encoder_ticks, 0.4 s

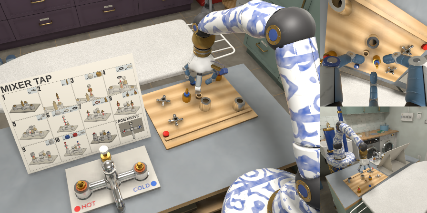R joints 2 37 9 85 -6 58 -79, 582 38 103, -1 0 -100, 4 100 0, 46, tips 0 -31 132, 27 15 132, -27 15 132. Torso joints 531. Base. Camera -121 432 853, 64 -22 -73, -35 -94 -3
2067,2473,2147,3019,1976,2709,1151,46,0,-31,132,27,15,132,-27,15,132,531,0,0,2048

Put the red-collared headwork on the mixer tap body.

2157,2598,2152,2803,1962,2797,995,46,0,-31,132,27,15,132,-27,15,132,531,0,0,2048
